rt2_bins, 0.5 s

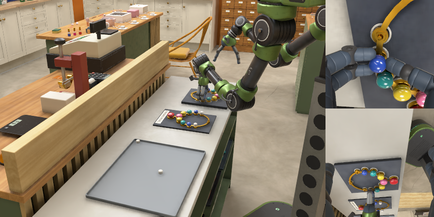R 700 -231 992, -14 22 -97, -84 -54 0, 126, tips 0 -75 146, 12 74 147, -12 74 147. L 586 74 848, -3 7 -100, 44 -90 -8, 10, tips 0 14 129, 12 -13 130, -12 -13 130. Base. Camera -712 1380 1608, 72 -57 -41, -62 -79 0

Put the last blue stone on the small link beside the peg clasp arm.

0 128 128 128 128 128 128 0 128 128 128 128 128 128 128 128 128 128 128 125 128 128 128 255 128 128 128 128 128 128 128 128 128 128 128 128
